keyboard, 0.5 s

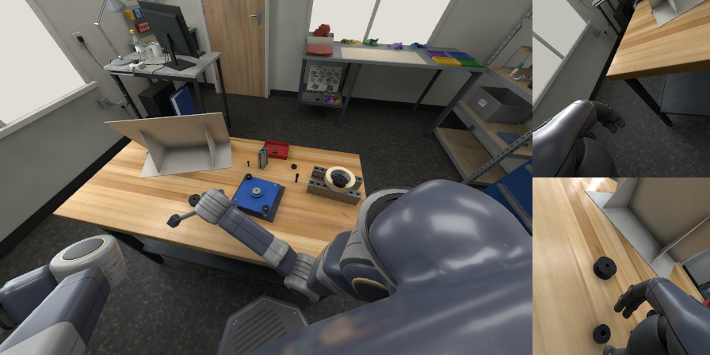R -185 581 325, 1 100 1, -44 0 90, 44, tips 15 17 124, 24 76 126, 7 76 125, -10 40 66, -21 40 59. L -596 494 17, 0 100 0, 50 0 -86, 73, tips 15 -3 125, 24 -91 126, 6 -91 126, -10 -40 66, -21 -39 60. Base. Head -30 50. Camera 1437, 0 76 65, 100 0 0

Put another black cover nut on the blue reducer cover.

R> a2 f15 s4 q13
